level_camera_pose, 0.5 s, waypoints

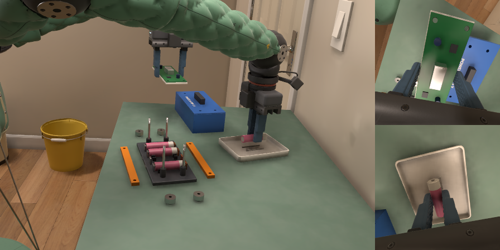R 189 376 891, 0 100 0, 38 0 -92, 17. L -32 283 1076, 0 100 0, 96 1 29, 57. Camera 416, 3 38 93, 100 -7 0
R547594473500600500538500408017 L492571519500600500596501529057

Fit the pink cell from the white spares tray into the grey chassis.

R545583472500600500537500407000 L492571519500600500596501529055
